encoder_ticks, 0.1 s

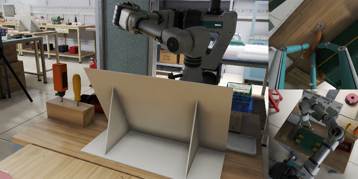R joints 104 16 -104 81 -76 86 41, 523 30 834, -14 -6 -99, -92 -36 15, 28, tips 0 -20 199, 18 10 200, -18 10 200. Torso joints 256. Camera 1371 243 1222, -84 -43 -32, -46 89 1
3230,2236,863,2974,1184,3022,2518,28,0,-20,199,18,10,200,-18,10,200,256

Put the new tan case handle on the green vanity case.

3230,2235,863,2974,1184,3022,2517,24,0,-17,198,12,7,198,-13,7,198,256
